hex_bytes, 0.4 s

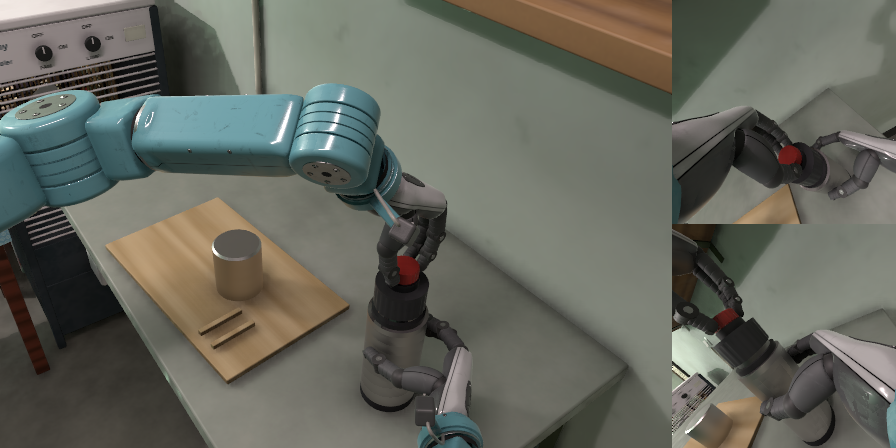R 95 568 508, -64 17 75, 76 0 65, 64, tips 15 9 124, 21 88 126, 4 88 125. L 94 452 512, 0 100 0, -72 0 -70, 26, tips 16 -25 124, 22 -66 125, 4 -66 125. Camera 673, 2 61 79, 100 -4 0

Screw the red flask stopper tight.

8008008008008008007B480080080080080080080080080080280680C7FC81896AE1C7FA8278197FF7DF8038067F3804
